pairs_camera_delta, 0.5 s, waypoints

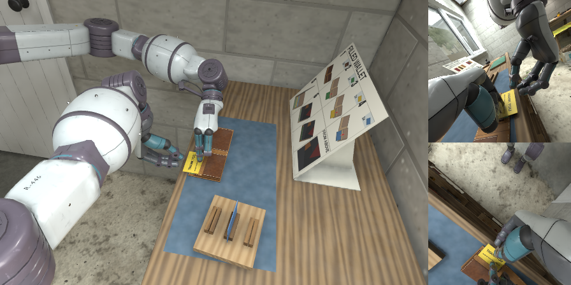R -112 48 828, 79 44 43, -61 54 58, 5, tips 21 45 154, 29 70 155, 5 71 155. L -39 41 853, -9 92 38, -4 -38 92, 0, tips 30 -55 100, 26 -60 154, 8 -54 94. Base. Camera 632, 5 -74 -67

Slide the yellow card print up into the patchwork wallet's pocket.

R: position x=+0 y=+0 z=+1 rotation rx=-0.2 ry=-0.3 rz=+0.0 grip=-1 thumb thumb_x=+0 thumb_y=+0 thumb_z=+0 index index_x=+0 index_y=+0 index_z=+0 middle middle_x=+0 middle_y=+0 middle_z=+0 | L: position x=+2 y=+0 z=+0 thumb thumb_x=+0 thumb_y=+0 thumb_z=+0 index index_x=+0 index_y=+1 index_z=-1 middle middle_x=+0 middle_y=+0 middle_z=+0 | base forward=+0 left=+0 turn_left=+0.0
